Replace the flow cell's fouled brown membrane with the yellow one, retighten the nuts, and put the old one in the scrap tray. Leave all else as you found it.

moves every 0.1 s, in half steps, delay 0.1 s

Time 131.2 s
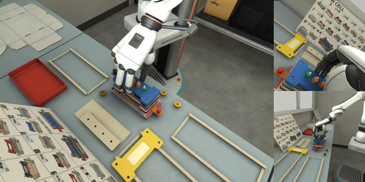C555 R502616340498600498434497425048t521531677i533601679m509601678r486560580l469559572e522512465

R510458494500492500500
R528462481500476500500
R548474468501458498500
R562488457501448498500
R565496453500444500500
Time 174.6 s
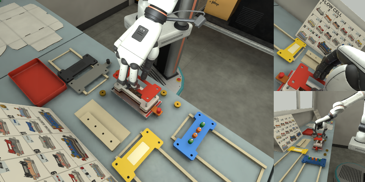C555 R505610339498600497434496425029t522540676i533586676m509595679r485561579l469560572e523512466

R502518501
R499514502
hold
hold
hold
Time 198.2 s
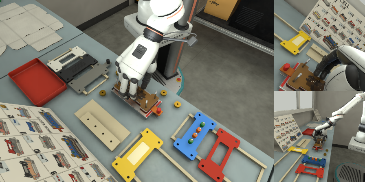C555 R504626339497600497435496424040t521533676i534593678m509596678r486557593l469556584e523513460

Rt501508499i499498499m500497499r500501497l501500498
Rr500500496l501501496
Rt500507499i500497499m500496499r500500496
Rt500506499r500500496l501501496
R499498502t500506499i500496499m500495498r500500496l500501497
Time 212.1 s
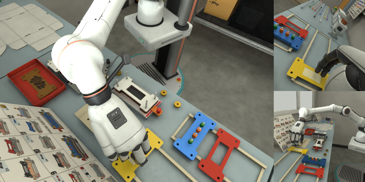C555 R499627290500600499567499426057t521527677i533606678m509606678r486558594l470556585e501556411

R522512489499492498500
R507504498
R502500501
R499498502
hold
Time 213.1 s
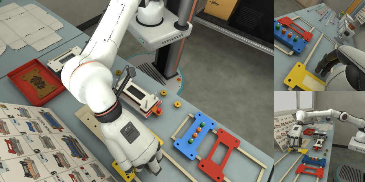C555 R505633285502600499573498431057t521527677i533606678m509606678r486558594l470556585e502567406

R512508493
R510502494
R505506497
R502506501
hold
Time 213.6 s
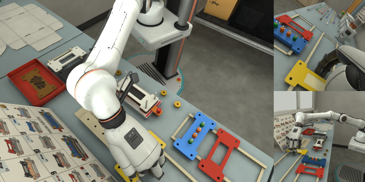C555 R507636283502600499573498431057t521527677i533606678m509606678r486558594l470556585e503572404

hold
hold
Rt500503500i500497500m500497500
Rt500509500i500492500m500492500
Rt500512500i500488500m500488500
Rt500501500i500500499m500500499
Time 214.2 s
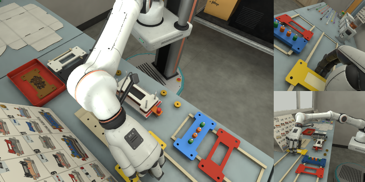C555 R507636283502600499573498431052t521529677i533603678m509603678r486558594l470556585e503572404

Rt501506498i500500499m500499498r500500499l500500499
Rt501512497i499499499m500498498r500500496l500500496
Rt501513497i499495499m500495498l501500496
Rt501511498i499494499r500500496l501501496
Ri500493499m500493498r500500496l501501496
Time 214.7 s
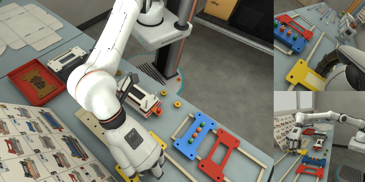C555 R507636283502600499573498431050t521532676i533603678m509603678r486558590l470556581e503572404

Rr500500496
R501494504r500501496l500501497
R501488504t500511498r499501496l500501497
R501482504
R501480502m500494499r499501496l500501497
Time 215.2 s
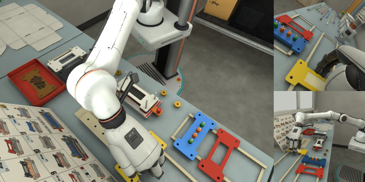C555 R507635283502600499573498431049t521531676i534602678m509602677r486558584l470558576e503571404

R501480502
R501482504
R501484504t501512498r500502498l500501499
hold
hold
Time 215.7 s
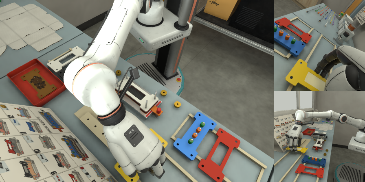C555 R507631283502600498573498431049t521531676i534602678m509602678r486559580l469559573e503572404

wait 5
R501496504
hold
hold
hold
R502484509498504499500
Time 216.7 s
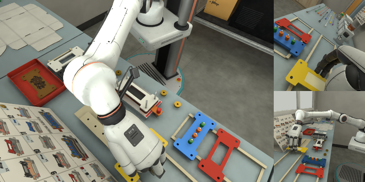C555 R507631283502600499573498431049t521531676i534602678m509602678r486560580l469560573e503572404

R502472517498510499500
R499464527500516500500
R497466532500522500500
R497464534499526502500
R495462540499528502500
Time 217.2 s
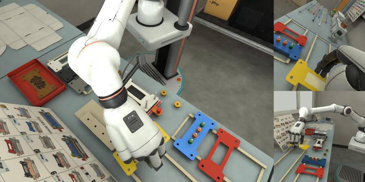C555 R507624289502600498562497421049t521531676i534602678m509602678r486560580l469560573e505553412

R496460551500536500500
R494456559499542502500
R496454561499544502500
R497460563499544502500
R495466565501546502500
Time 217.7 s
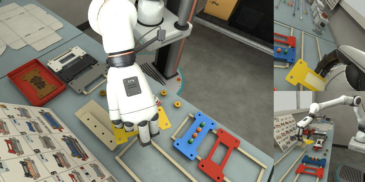C555 R506613303501600496528496404049t521531676i534602678m509602678r486560580l469560573e511529432

R495468565501546502500
R496478559501544502500
R497488557501542502500t502511498i499494499
R497494555503542503500
R495496555503542503500
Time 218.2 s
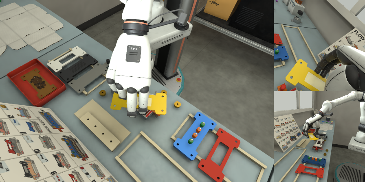C555 R504608320500600495485496401049t522531676i534602678m509602678r486560580l469560573e517516453

R493498554503542503500
R492500558503544503500
R493502556503544503500
R492510558503546503500
R494520552503540503500
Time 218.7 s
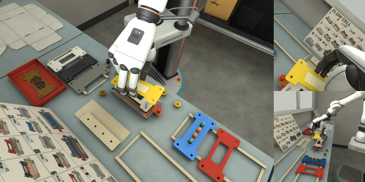C555 R503609335499600496446496416049t522531676i534602678m509602678r486560580l469560573e521512465

R495526532503524503500
R497526512503510503500
R499516504
R499504502
hold
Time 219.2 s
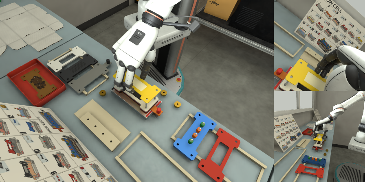C555 R502614341497600498434496425049t522531676i534602678m509602678r486560580l469560573e522512466

hold
hold
Rt500512498
R498498499
hold
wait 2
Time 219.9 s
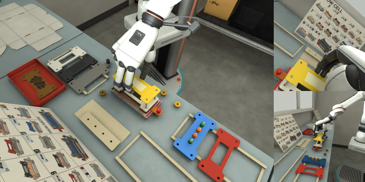C555 R502614341497600498434496425049t522531676i534602678m509602678r486560580l469560573e522512466

hold
R499502504498498499500
R499504504498496499500
R499506504
R501508504
R501510502
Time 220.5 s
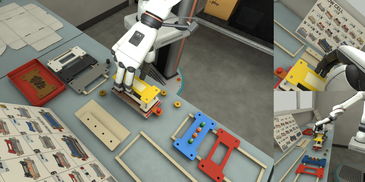C555 R502616341497600497435496424049t522531676i534602678m509602678r486560580l469560573e522512466

R499508502
R499508502
R499508504
R499510502
R499510502
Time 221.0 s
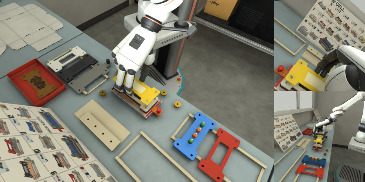C555 R502619341497600497435496424049t522531676i534602678m509602678r486560580l469560573e522512465

R499508502
R499508502
R499508502
R499510502t499511498
R499510502
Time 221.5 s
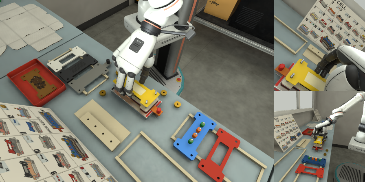C555 R502622341497600497435496424049t522531676i534602678m509602678r486560580l469560573e522512464

R499508502
R499508502
R499508502
R499510502
R499510502
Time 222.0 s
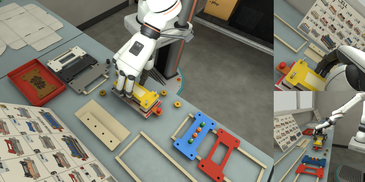C555 R502625341497600497435496424049t521531676i534601678m509602678r486560580l469560573e522513462

R499508504
R499506504
hold
R499500502
hold
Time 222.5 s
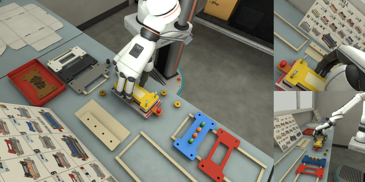C555 R502627341497600497435496424049t521531676i534602678m509602678r486560580l469560573e522513461

hold
Rt500507499i500496499m500496499
Rt500502500i500499500m500499500
Rt500499500i500501500m500501500
Rt500499500i500502500m500502500
Rt500498500i500502500m500502500
Rt500498500i500503500m500503500
Rt500495500i500505500m500506500r500499502l500499502
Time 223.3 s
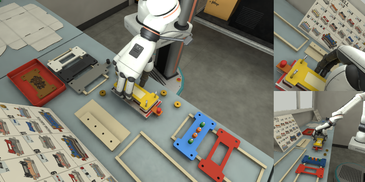C555 R502627341497600497435496424054t521529676i534604678m509604678r486560580l469560573e522513461

Ri500505500r500496505l501497507
Rr500498508l501498505
Rr500499505l501498507
Rr500500503l501499506
Rr500500503l501498504
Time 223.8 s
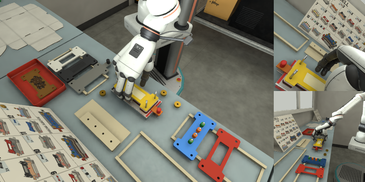C555 R502627341497600497435496424064t521524676i534609678m509610678r486558587l469557579e522513461

R499492502r500500503l500500502
R499480502r500500503l501500502
R499468502r500500503
R501458502r500500503
R501452502
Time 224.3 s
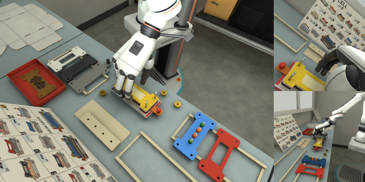C555 R502623341497600497435496424064t521524676i534609678m509610678r486557591l470556585e522512463

R499450502
R493450504500504500500r500500501
R474456518500514500500
R450464532502526499500
R425478548501540498500
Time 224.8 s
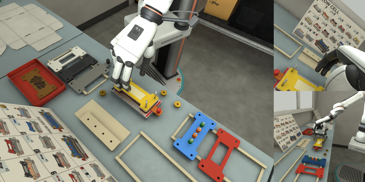C555 R500610343497600497431495427064t521524676i534609678m509610678r486557594l470556585e522511469

R407494560500552500500
R399504568502558501500
R397512565502556501500
R397524565501556502500
R398532563503556503500
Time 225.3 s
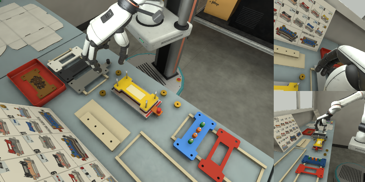C555 R476609358498600498406497466064t521524676i534609678m509610678r486557594l470556585e520511472

R398534563504558501500
R400534564502556501500
R402534564501556502500
R402534564503556503500
R400534564503556503500
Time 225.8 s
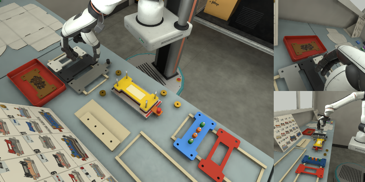C555 R448618375499600500402499519064t521524676i534609678m509610678r486557594l470556585e514513464

R405532561501554502500
R416530556501546502500
R433528546501536502500
R459524530501524502500
R477518516501512502500
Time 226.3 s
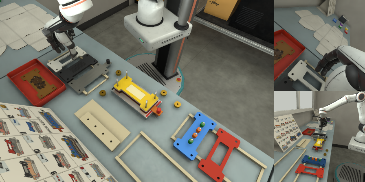C555 R425626390499600501420499560064t521524676i534609678m509610678r486557594l470556585e503518454

R492510508
R499502504501502502500
hold
R499498502
R499500502t500503500i500497500m500496500
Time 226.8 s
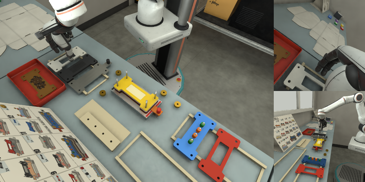C555 R422629391498600502424497565064t521524676i534609678m509610678r486557594l470556585e500520452

R501508502i500498500m500498500r500500499l500500499
R504516501t500500501i500499500r499500500
R506522502t500501500i500499500m500499500r499500500
R506524502t500506499i499497500m500496499r500500499l500500499
R503520503t500501500i500499500m500499500r500500501l501500500
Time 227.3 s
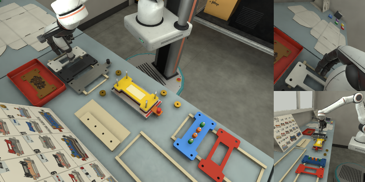C555 R422632391498600502424497565061t521525677i534607678m509607678r485557593l470556584e500520450

R499514502t499500500
Rt500498500r500500501l500500501
hold
hold
hold
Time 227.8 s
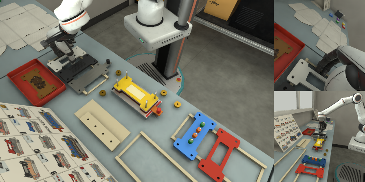C555 R422636391498600502424497565057t521527676i534606678m509606678r486557594l469556585e499521449

Rl501500500
Rt500501500i500499500m500499500
Rt500506500i500493500m500493500
Rt500511500i500488500m500488500
Rt500511500i500488500m500489500
Rt500504500i499500500m499499499r500500499l500500499
Rt501512497i499499498m499498497r500500496l500500496
Rt502519496i499496498m499495497l501500496
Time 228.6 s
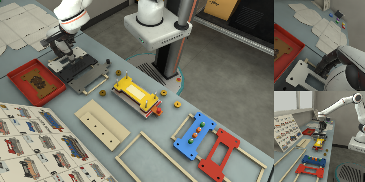C555 R422636391498600502424497565050t521529677i534600679m509600679r486557594l470556585e499521449

Ri499493498m500493497r500500496l501501496
Rt501517497i499490499m500490498r500500496l501501496
R501496502r500500496
R501494502r500501496l501501497
R501490504i499491498r500501496l500501497
